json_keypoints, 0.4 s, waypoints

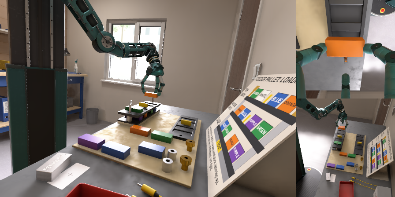R 226 467 125, 1 0 -100, -99 10 -1, 81, tips 0 -48 153, 39 23 153, -46 26 152. Base. Camera 799 -158 235, -69 71 -17, 70 71 10
{"arm": {"points": [224.8, 467.4, 245.4, 275.8, 462.1, 125.7, 175.3, 472.3, 125.1], "thumb": [0.0, -48.4, 152.7], "index": [39.2, 22.6, 152.8], "middle": [-45.8, 26.4, 152.4]}, "base": [0.0, 0.0, 0.000]}

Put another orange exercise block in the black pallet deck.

{"arm": {"points": [224.5, 465.6, 215.8, 268.2, 460.8, 96.1, 182.4, 470.3, 95.5], "thumb": [0.0, -35.9, 150.9], "index": [26.7, 15.3, 150.5], "middle": [-46.1, 26.5, 152.4]}, "base": [-0.1, 0.0, 0.000]}
